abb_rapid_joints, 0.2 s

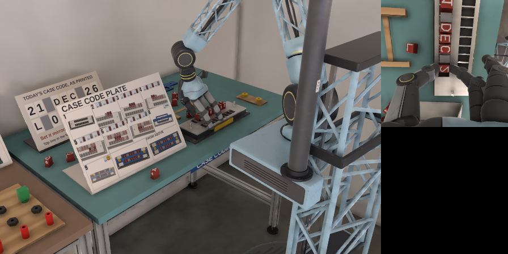R joints 27 31 49 128 -53 50 -126, 540 47 64, 0 -26 -97, -99 -10 3, 19, tips 0 -23 175, 30 95 176, 0 19 178, -30 95 176. Torso joints 447. Base. Camera -608 1047 830, 67 -56 -48, -64 -77 0
MoveAbsJ [27.4,31.5,49.1,128.1,-52.8,49.8,-125.6], vmax, fine, tool0;
g_MoveTo 18.6;
Set_thumb [0.0,-22.9,175.3];
Set_index [30.3,94.6,176.3];
Set_middle [0.0,19.1,178.0];
Set_ring [-30.3,94.8,176.0];
Set_torso [447.3];
Set_base [0.0,0.0,0.0];

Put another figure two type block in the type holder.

g_MoveTo 4.9;
Set_thumb [0.0,-22.4,175.3];
Set_middle [0.0,17.6,177.5];
Set_ring [-30.3,95.8,175.8];
Set_base [0.1,0.0,0.0];
